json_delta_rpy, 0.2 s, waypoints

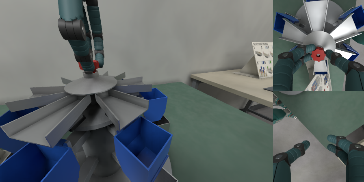R 297 -407 388, 0 0 -100, 79 -61 0, 38, tips 0 -28 146, 12 27 147, -12 27 147. L 387 -7 288, 4 1 -100, -99 12 -4, 24, tips 0 23 144, 12 -15 146, -12 -21 146. Base. Head -18 26. Camera 195 -28 315, 86 -28 -44, -31 -95 0

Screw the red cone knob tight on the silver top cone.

{"right": {"position": {"x": -0.1, "y": 0.0, "z": -0.1}, "thumb": {"thumb_x": 0.0, "thumb_y": 0.6, "thumb_z": -0.1}, "index": {"index_x": 0.0, "index_y": -0.4, "index_z": -0.1}, "middle": {"middle_x": 0.0, "middle_y": 0.0, "middle_z": 0.1}}, "left": {"position": {"x": -0.4, "y": 0.5, "z": -0.1}, "rotation": {"roll": 0.1, "pitch": 0.0, "yaw": -0.2}, "grip": 0.27, "thumb": {"thumb_x": 0.0, "thumb_y": 7.5, "thumb_z": 0.0}, "index": {"index_x": 0.0, "index_y": -10.5, "index_z": -0.5}, "middle": {"middle_x": 0.0, "middle_y": -7.0, "middle_z": 0.0}}, "base": {"forward": 0.0, "left": 0.1, "turn_left": 0.0}}
